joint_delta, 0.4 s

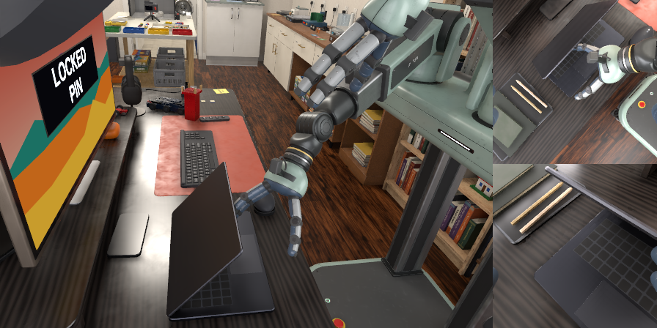R joints -33 70 79 21 -25 64, 571 215 136, 53 52 -67, 70 -72 -1, 126, tips 0 -75 146, 12 72 147, -12 74 147. L joints 23 116 21 22 -101 22, 499 266 442, 35 -25 -90, -76 -64 -12, 126, tips 0 75 145, 12 -74 147, -12 -74 147. Torso joints 690. Camera 713 703 578, -18 -85 -50, -98 17 7

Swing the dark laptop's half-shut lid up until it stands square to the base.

R551557555548443428500t500500500i500504499m500500500
